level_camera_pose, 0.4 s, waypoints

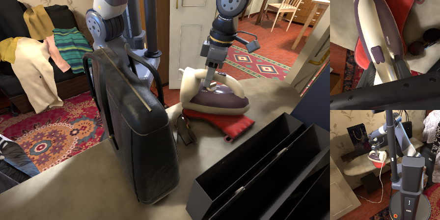R 141 296 450, -9 100 2, -30 0 -95, 44. Camera 1277, 0 70 72, 100 1 0
R535574362491600502470500405044

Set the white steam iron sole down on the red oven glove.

R536572363491600503470500405077
